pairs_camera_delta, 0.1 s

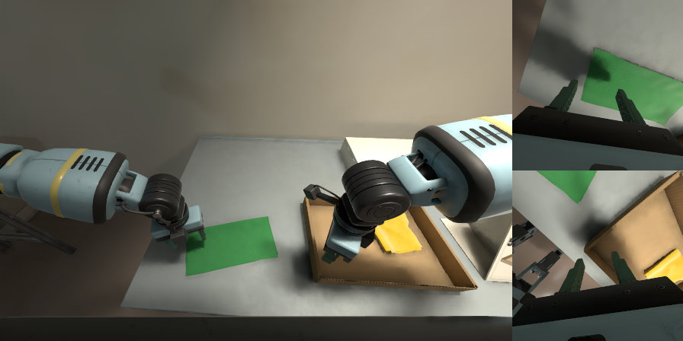R 173 176 420, 0 70 71, 50 -62 61, 50. L -192 198 518, 0 70 72, 95 -22 22, 70. Base. Head 0 46. Camera 576, 0 -70 -72

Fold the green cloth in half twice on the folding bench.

R: position x=+0 y=+0 z=+0 rotation rx=+0.0 ry=+0.0 rz=-0.1 | L: position x=-1 y=+2 z=-4 rotation rx=+0.0 ry=+3.5 rz=+3.6 | base forward=+0 left=+0 turn_left=+0.0
